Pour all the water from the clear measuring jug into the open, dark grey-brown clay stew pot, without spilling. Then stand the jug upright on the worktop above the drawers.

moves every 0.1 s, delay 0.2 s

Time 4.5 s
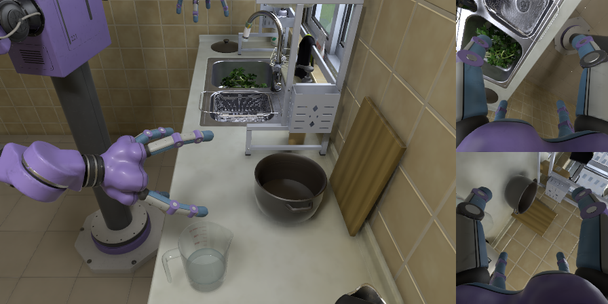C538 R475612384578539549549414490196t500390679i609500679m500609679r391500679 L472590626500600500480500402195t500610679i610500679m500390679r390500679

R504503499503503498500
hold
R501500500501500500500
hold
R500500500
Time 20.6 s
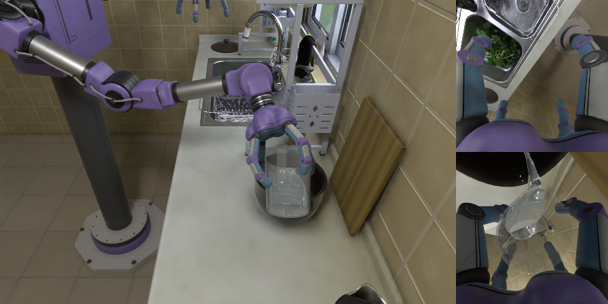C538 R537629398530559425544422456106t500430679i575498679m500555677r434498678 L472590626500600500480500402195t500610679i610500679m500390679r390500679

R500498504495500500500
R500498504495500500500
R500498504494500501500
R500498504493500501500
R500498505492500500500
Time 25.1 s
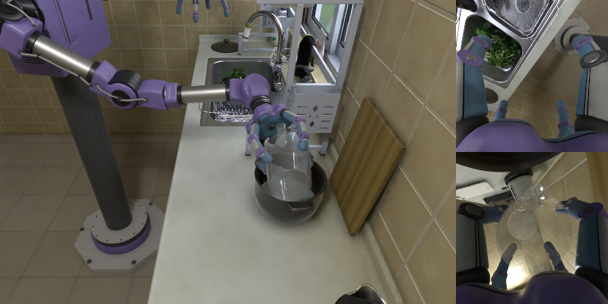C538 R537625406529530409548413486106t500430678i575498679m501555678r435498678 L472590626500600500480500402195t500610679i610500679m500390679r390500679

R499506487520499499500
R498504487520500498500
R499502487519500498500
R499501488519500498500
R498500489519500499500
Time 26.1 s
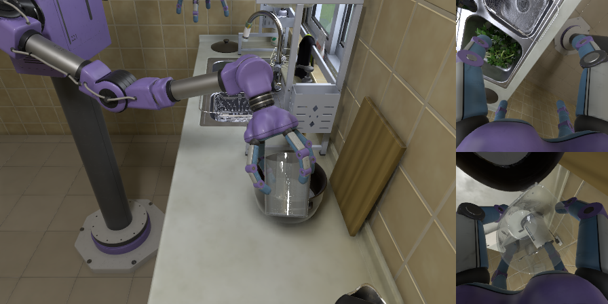C538 R536629395533580450543440432106t500430678i575498679m501555678r435498678 L472590626500600500480500402195t500610679i610500679m500390679r390500679

R496496496520501498500
R494498497520502498500
R490499498519502498500
R487499499519503498500
R481501500519504498500
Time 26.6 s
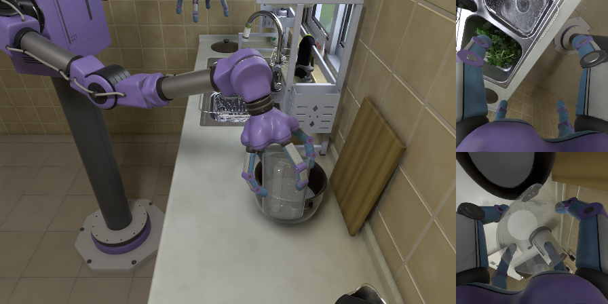C538 R533627395537591483538468413106t500430678i575498679m501555678r435498678 L472590626500600500480500402195t500610679i610500679m500390679r390500679

R477501501518506497500
R472501503518507496500
R467502505517509497500
R459503506515510497500
R453504509513511497500
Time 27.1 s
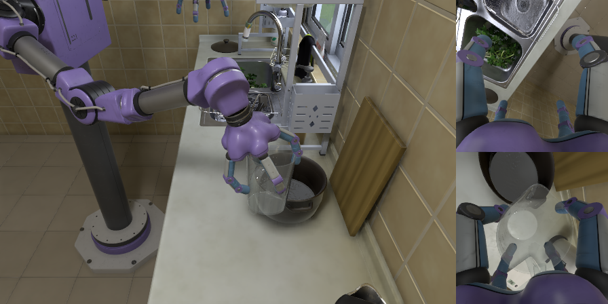C538 R519627397543590506524495403106t500430678i575498679m501555678r435498678 L472590626500600500480500402195t500610679i610500679m500390679r390500679

R449510511509512498500
R449517512505513499500
R452527513503513500500
R457535512502512501500
R467544509501511501500
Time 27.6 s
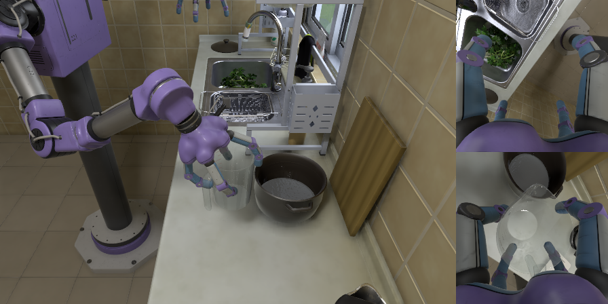C538 R494635403548587504501504400106t500430678i575498679m501555678r435498678 L472590626500600499480500402195t500610679i610500679m500390679r390500679

R477549506501509501500
R487545504501506501500
R494537501
R497527500
R499518500
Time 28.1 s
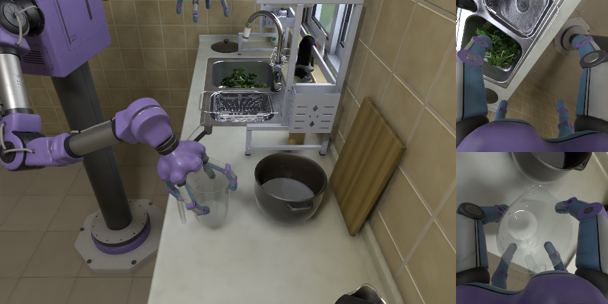C538 R485656405548588499489505401106t500430678i575498679m501555678r435498678 L472590626500600500480500402195t500610679i610500679m500390679r390500679

R500511501
R500506500
R499503500
hold
hold
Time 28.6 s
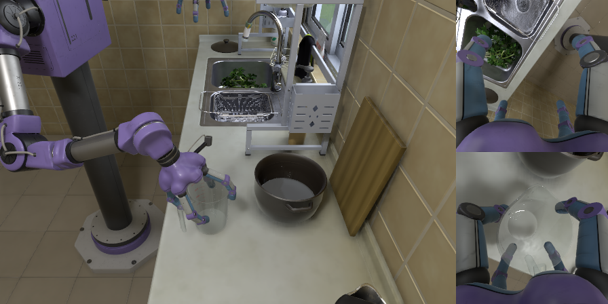C538 R485662405548588500490505401106t500430678i575498679m501555678r435498678 L472590626500600500480500402195t500610679i610500679m500390679r390500679

Rt499525495i474497498r542498487
Rt499520497i479498499m497478494r534498491
Rt500508499i492499500m499491498r514499498
Rt500499500i501500500m500501500r499500500
Rt500497500i502500500m500503500r497500500
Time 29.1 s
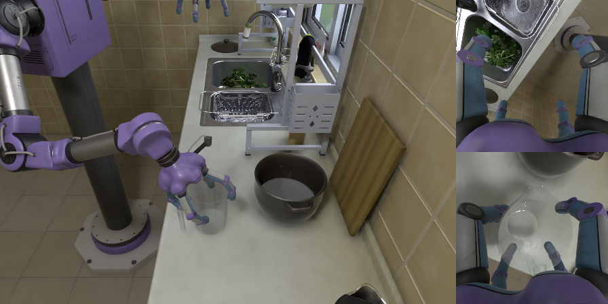C538 R485662406547588500490505401106t500430678i576498679m501556678r434498678 L472590626500600500480500402195t500610679i610500679m500390679r390500679

Rt500496500i504500500m500504500r496500500
Rt500485500i515500500m500527500r483501500
Rt500477500i529501499m500538501r471502500
Rt500468500i525501500m499537501r466502500
Rt500478500i517501499m499525500r474501499
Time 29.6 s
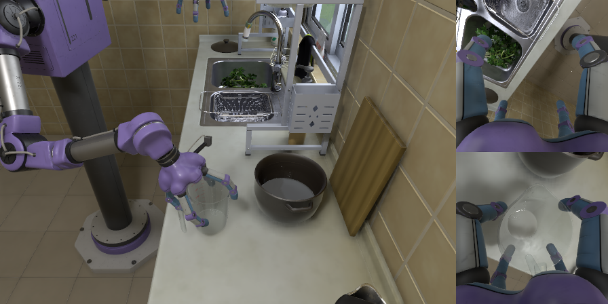C538 R485662406547588500490505401148t500413679i593499679m501580679r416499679 L472590626500600500480500402195t500610679i610500679m500390679r390500679

Rm500517499
Rt500497500r495500500
hold
Rm500501500
hold
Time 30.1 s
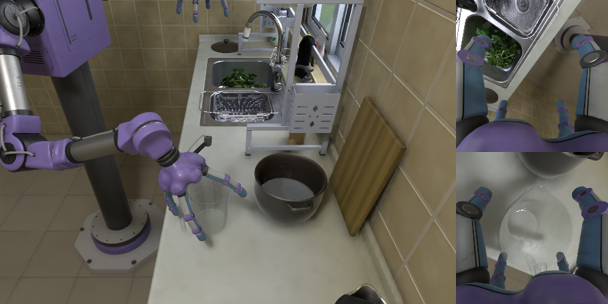C538 R485662406548588500490505401196t500390679i610500678m500610679r390500679 L472590626500600500480500402195t500610679i610500679m500390679r390500679

hold
R499497500
R498492500
R495484500
R492476500
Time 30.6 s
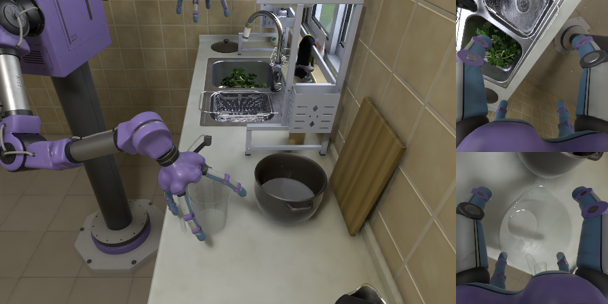C538 R484661406547588500490505401196t500390679i610500678m500610679r390500679 L472590626500600500480500402195t500610679i610500679m500390679r390500679

R489467500
R486460500
R485455500
R485454500
R485454500
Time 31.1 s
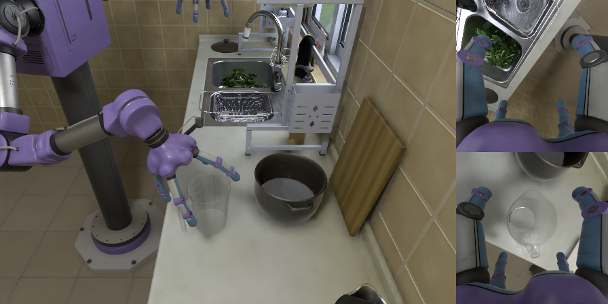C538 R478643406548588499489505401196t500390679i610500678m500610679r390500679 L472590626500600500480500402195t500610679i610500679m500390679r390500679

R485455499
R487461499
R490469500
R493479500
R496487499
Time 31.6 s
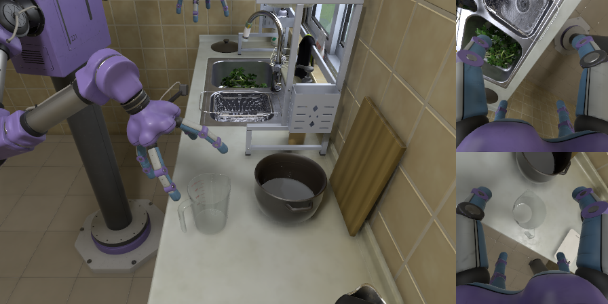C538 R471621406548588499489505401196t500390679i610500678m500610679r390500679 L472590626500600500480500402195t500610679i610500679m500390679r390500679

R498494500
hold
hold
hold
hold
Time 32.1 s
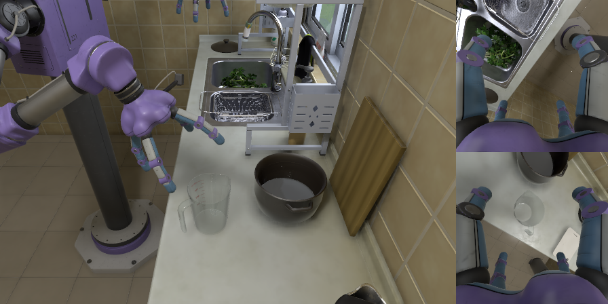C538 R470618406548588499490505401196t500390679i610500678m500610679r390500679 L472590626500600500480500402195t500610679i610500679m500390679r390500679

hold
hold
hold
hold
hold
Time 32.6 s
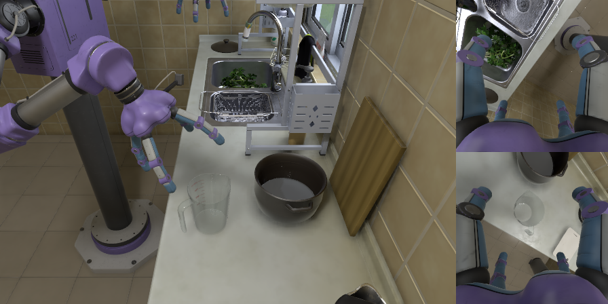C538 R470618406548588500490505401196t500390679i610500678m500610679r390500679 L472590626500600500480500402195t500610679i610500679m500390679r390500679

hold
hold
hold
hold
hold
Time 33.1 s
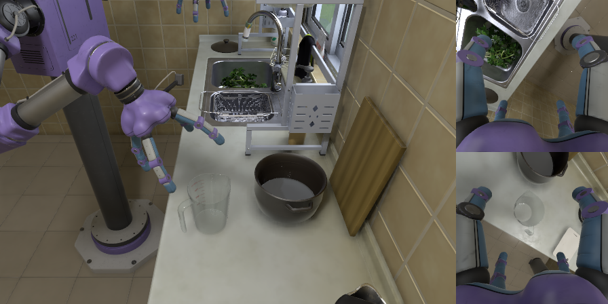C538 R470618406548588500490505401196t500390679i610500678m500610679r390500679 L472590626500600500480500402195t500610679i610500679m500390679r390500679

hold
hold
hold
hold
hold
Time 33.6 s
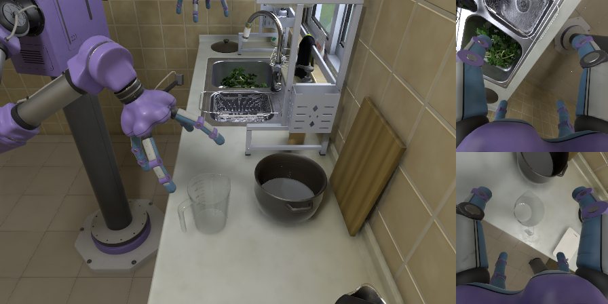C538 R470618406548588500490505401196t500390679i610500678m500610679r390500679 L472590626500600500480500402195t500610679i610500679m500390679r390500679

done
